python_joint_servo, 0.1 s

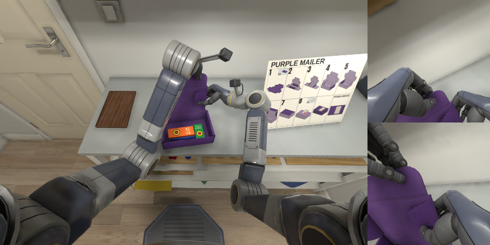R joints -5 24 15 88 46 -75 11, 564 -68 923, -2 82 -57, 100 3 0, 8, tips 16 30 122, 21 51 124, 4 54 123, -12 55 121, -28 54 110. L joints -24 49 -11 91 -9 -90 35, 575 -54 1041, 22 -23 -95, -98 -3 -22, 0, tips 16 -41 124, 21 -54 126, 4 -52 124, -13 -50 120, -27 -51 109. Torso joints 565. Base. Head 0 55. Camera 107 -1 1415, 57 0 -82, 0 -100 0
right.servo_j([-0.089, 0.426, 0.258, 1.530, 0.808, -1.314, 0.185])
right.gripper.move(0.008)
right.move_thumb(0.016, 0.030, 0.122)
right.move_index(0.021, 0.051, 0.124)
right.move_middle(0.004, 0.054, 0.123)
right.move_ring(-0.012, 0.055, 0.121)
right.move_little(-0.028, 0.054, 0.110)
left.servo_j([-0.411, 0.853, -0.191, 1.582, -0.155, -1.574, 0.618])
left.gripper.move(0.000)
left.move_thumb(0.016, -0.041, 0.124)
left.move_index(0.021, -0.054, 0.126)
left.move_middle(0.004, -0.052, 0.124)
left.move_ring(-0.013, -0.050, 0.120)
left.move_little(-0.027, -0.051, 0.109)
torso.move(0.565)
base.move(0.000, 0.000, 0.000)
head.move(0.001, 0.962)

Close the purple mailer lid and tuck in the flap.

right.servo_j([-0.091, 0.423, 0.257, 1.532, 0.806, -1.312, 0.188])
right.gripper.move(0.000)
right.move_thumb(0.018, 0.050, 0.115)
right.move_index(0.019, 0.032, 0.116)
right.move_middle(0.004, 0.048, 0.121)
right.move_ring(-0.012, 0.052, 0.120)
right.move_little(-0.028, 0.051, 0.110)
left.servo_j([-0.409, 0.729, -0.253, 1.690, -0.272, -1.434, 0.656])
left.move_thumb(0.018, -0.073, 0.108)
left.move_index(0.020, -0.033, 0.117)
left.move_middle(0.004, -0.045, 0.121)
left.move_ring(-0.012, -0.049, 0.120)
left.move_little(-0.027, -0.049, 0.109)
